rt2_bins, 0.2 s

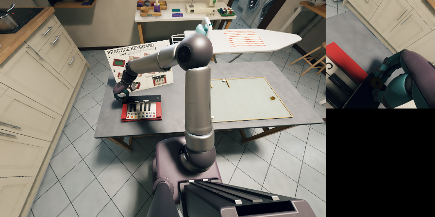R 441 372 79, -1 0 -100, -20 98 0, 18, tips 12 28 124, 23 62 125, 6 60 123, -10 43 56, -22 42 51. Base. Head -4 60. Camera 10 148 667, 50 -4 -87, -8 -100 0

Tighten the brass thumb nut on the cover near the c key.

0 128 127 128 127 129 65 247 128 127 128 128 128 128 128 128 128 128 128 128 128 128 128 128 128 128 128 128
